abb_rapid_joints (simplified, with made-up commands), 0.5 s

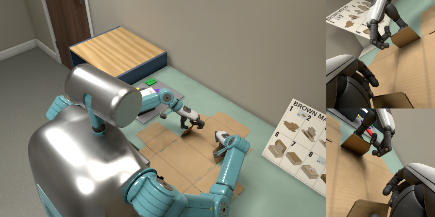R joints 45 14 -29 73 57 -63 -38, 589 -80 48, 10 17 -98, 54 82 20, 25, tips 18 20 105, 16 77 108, 6 44 74. L joints 47 18 -35 73 61 -60 -35, 588 81 49, 10 -17 -98, -54 82 -20, 25, tips 18 -20 105, 16 -76 108, 6 -44 75. Torso joints 345. Base. Camera -238 -596 1146, 50 54 -67, 73 -68 0
T_ROB_R: MoveAbsJ [45.0,14.0,-28.8,72.8,56.9,-63.0,-37.7], v10, fine, tool0;
T_ROB_R: g_MoveTo 25.0;
T_ROB_R: Set_thumb [18.2,20.1,105.3];
T_ROB_R: Set_index [16.0,76.5,107.9];
T_ROB_R: Set_middle [6.2,43.6,73.9];
T_ROB_L: MoveAbsJ [46.9,17.5,-34.7,73.4,61.1,-59.7,-35.1], v10, fine, tool0;
T_ROB_L: g_MoveTo 24.7;
T_ROB_L: Set_thumb [17.6,-20.1,105.3];
T_ROB_L: Set_index [16.1,-76.1,107.9];
T_ROB_L: Set_middle [6.1,-43.6,74.6];
Set_torso [345.2];
Set_base [0.0,0.0,0.0];

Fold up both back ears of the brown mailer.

T_ROB_R: MoveAbsJ [37.9,12.1,-32.1,74.8,48.6,-45.2,-27.5], v100, fine, tool0;
T_ROB_R: g_MoveTo 28.3;
T_ROB_R: Set_thumb [16.0,16.5,106.6];
T_ROB_R: Set_index [15.9,76.7,107.9];
T_ROB_R: Set_middle [6.1,43.5,73.3];
T_ROB_L: MoveAbsJ [38.9,14.1,-34.8,75.1,50.6,-43.8,-25.8], v100, fine, tool0;
T_ROB_L: g_MoveTo 28.0;
T_ROB_L: Set_thumb [17.2,-16.8,106.0];
T_ROB_L: Set_index [16.0,-76.1,107.9];
T_ROB_L: Set_middle [6.1,-43.6,74.7];
Set_torso [346.5];
Set_base [-0.1,0.0,0.0];
